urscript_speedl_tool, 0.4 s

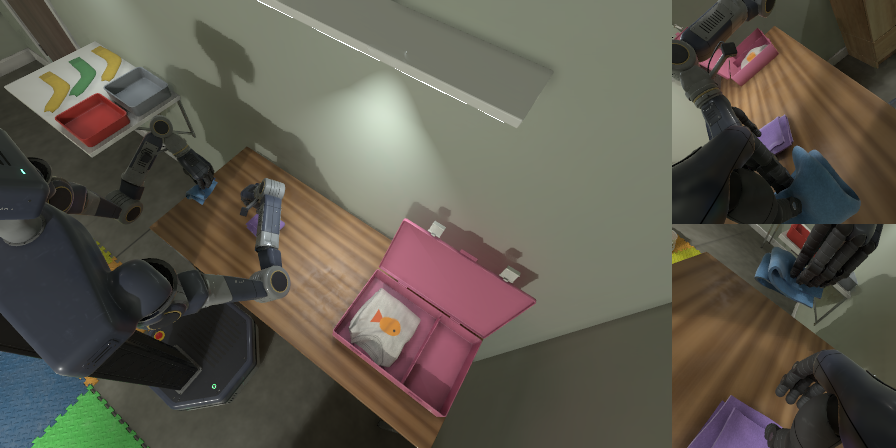R -252 1073 666, 0 100 0, -76 0 65, 31, tips 15 24 124, 21 70 125, 4 69 125, -12 69 122, -28 71 109. L -431 998 707, 0 100 0, -81 0 59, 9, tips 14 -27 125, 17 -50 125, 3 -51 127, -12 -48 122, -28 -49 109. Base. Camera 1161, 5 87 49, 100 -6 0

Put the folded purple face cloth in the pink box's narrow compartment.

speedl(in_tool([0.002, -0.019, 0.003, 0.00, 0.00, 0.00]), a=5) # right
rq_move(132) # right
set_thumb([-0.001, -0.021, 0.000]) # right
set_index([0.000, 0.020, 0.000]) # right
set_middle([0.000, 0.018, 0.000]) # right
set_ring([0.001, 0.019, 0.000]) # right
set_little([0.000, 0.020, 0.000]) # right
speedl(in_tool([0.000, 0.000, 0.000, 0.00, 0.00, 0.00]), a=5) # left
rq_move(255) # left
set_thumb([0.000, 0.000, 0.000]) # left
set_index([0.000, 0.000, 0.000]) # left
set_middle([0.000, 0.000, 0.000]) # left
set_ring([0.000, 0.000, 0.000]) # left
set_little([0.000, 0.000, 0.000]) # left
set_base([0.000, 0.000, 0.000])
